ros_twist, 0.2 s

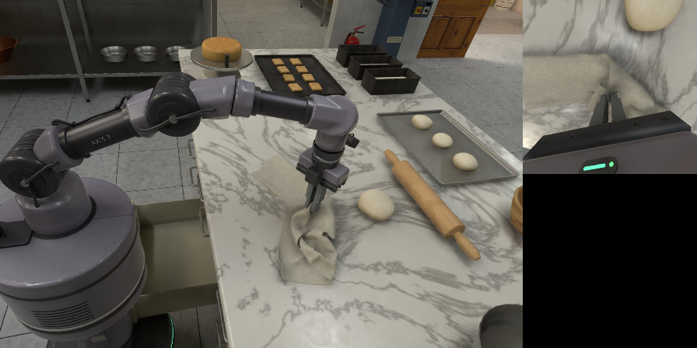R -92 -611 924, 0 0 -100, -83 -56 0, 9. Camera -628 -283 1533, 72 -24 -65, -25 -97 9

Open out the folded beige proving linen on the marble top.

twist: {linear: {x: 0.000, y: 0.000, z: 0.000}, angular: {x: 0.00, y: 0.00, z: 0.00}}
gripper: {position: 0.004}
